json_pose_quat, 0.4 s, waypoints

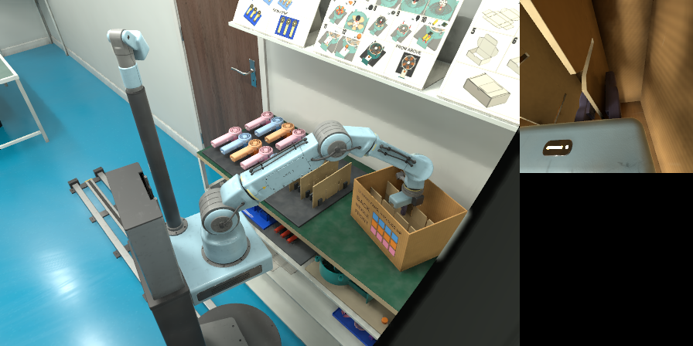R 681 -189 68, 0 0 -100, 100 -8 0, 13. Base. Camera -178 -881 1085, 32 71 -63, 89 -46 -7
{"arm": {"position": [0.681, -0.189, 0.068], "rotation": [0.001, -0.735, -0.678, 0.001], "gripper": 0.013}, "base": [0.000, 0.000, 0.000]}

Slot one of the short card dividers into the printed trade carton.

{"arm": {"position": [0.684, -0.189, 0.068], "gripper": 0.015}}
